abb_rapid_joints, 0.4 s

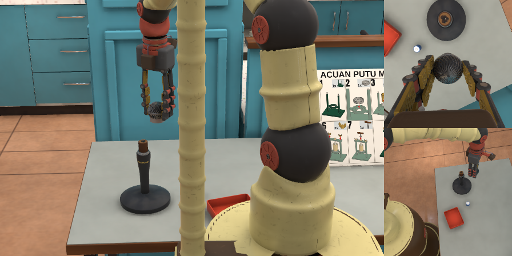R joints -29 13 26 87 0 53 -123, 546 284 246, 0 0 -100, 47 88 0, 50. Torso joints 247. Camera -925 199 855, 91 -1 -41, -1 -100 0
MoveAbsJ [-28.9,13.4,26.5,87.0,-0.2,52.9,-122.9], vmax, fine, tool0;
g_MoveTo 49.7;
Set_torso [247.0];

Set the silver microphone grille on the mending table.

MoveAbsJ [-24.8,18.5,25.8,82.2,-0.6,53.2,-110.2], vmax, fine, tool0;
g_MoveTo 40.1;
